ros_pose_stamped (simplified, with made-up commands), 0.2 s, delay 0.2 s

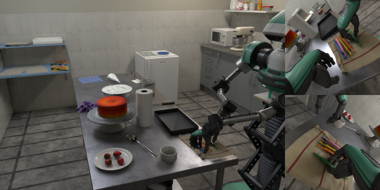R 452 -7 858, 0 0 -100, 100 -5 0, 9, tips 16 35 125, 21 60 126, 4 59 125, -12 55 122, -28 56 109. L 589 110 906, 0 1 -100, 0 100 1, 36, tips 15 -21 124, 21 -72 125, 4 -73 125, -13 -73 122, -28 -75 109. Base. Camera 1228 1047 1594, -31 -89 -34, -94 33 -1
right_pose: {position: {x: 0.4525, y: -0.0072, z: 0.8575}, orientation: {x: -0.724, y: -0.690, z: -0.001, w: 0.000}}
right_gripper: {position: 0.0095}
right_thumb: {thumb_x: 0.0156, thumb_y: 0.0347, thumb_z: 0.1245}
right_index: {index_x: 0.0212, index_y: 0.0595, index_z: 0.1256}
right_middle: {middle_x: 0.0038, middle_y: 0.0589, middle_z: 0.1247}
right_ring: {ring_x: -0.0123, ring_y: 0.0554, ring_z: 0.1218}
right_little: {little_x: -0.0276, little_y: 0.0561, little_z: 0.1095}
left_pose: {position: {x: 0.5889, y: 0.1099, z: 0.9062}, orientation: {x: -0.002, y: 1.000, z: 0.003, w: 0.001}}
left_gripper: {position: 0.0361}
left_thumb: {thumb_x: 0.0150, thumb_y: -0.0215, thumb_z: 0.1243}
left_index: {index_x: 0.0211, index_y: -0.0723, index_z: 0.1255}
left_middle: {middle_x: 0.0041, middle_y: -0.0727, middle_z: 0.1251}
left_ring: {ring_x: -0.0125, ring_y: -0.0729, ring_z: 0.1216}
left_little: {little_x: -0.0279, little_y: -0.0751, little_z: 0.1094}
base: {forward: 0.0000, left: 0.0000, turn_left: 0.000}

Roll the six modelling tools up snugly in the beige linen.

right_pose: {position: {x: 0.4526, y: -0.0072, z: 0.8612}, orientation: {x: -0.724, y: -0.690, z: -0.001, w: 0.000}}
right_gripper: {position: 0.0000}
right_thumb: {thumb_x: 0.0159, thumb_y: 0.0422, thumb_z: 0.1223}
right_index: {index_x: 0.0212, index_y: 0.0549, index_z: 0.1244}
right_middle: {middle_x: 0.0038, middle_y: 0.0574, middle_z: 0.1241}
right_ring: {ring_x: -0.0130, ring_y: 0.0548, ring_z: 0.1220}
right_little: {little_x: -0.0274, little_y: 0.0560, little_z: 0.1094}
left_pose: {position: {x: 0.5889, y: 0.1098, z: 0.9059}, orientation: {x: -0.002, y: 1.000, z: 0.003, w: 0.001}}
left_gripper: {position: 0.0357}
left_thumb: {thumb_x: 0.0152, thumb_y: -0.0216, thumb_z: 0.1244}
left_index: {index_x: 0.0211, index_y: -0.0719, index_z: 0.1254}
left_middle: {middle_x: 0.0041, middle_y: -0.0726, middle_z: 0.1251}
left_ring: {ring_x: -0.0125, ring_y: -0.0728, ring_z: 0.1216}
left_little: {little_x: -0.0278, little_y: -0.0749, little_z: 0.1094}
base: {forward: 0.0001, left: 0.0000, turn_left: 0.000}
